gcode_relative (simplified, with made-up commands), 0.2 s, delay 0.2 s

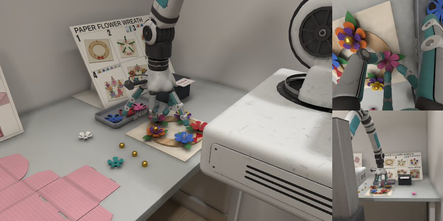R 498 -119 39, 0 0 -100, 34 -94 0, 38, tips 0 -24 146, 98 -32 141, 17 24 145, -16 23 146, -98 -32 140. Base. Camera 16 496 442, 53 -72 -45, -80 -60 3

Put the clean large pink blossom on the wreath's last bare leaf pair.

G91 G1 X0.0 Y0.0 Z0.0 A0.0 B0.0 C0.0 S55.2
M100 (thumb) 0.0 -14.4 1.7
M100 (index) 9.4 -3.1 -7.3
M100 (middle) 5.5 8.1 1.4
M100 (ring) -6.2 9.3 1.0
M100 (little) -9.6 -3.1 -7.3
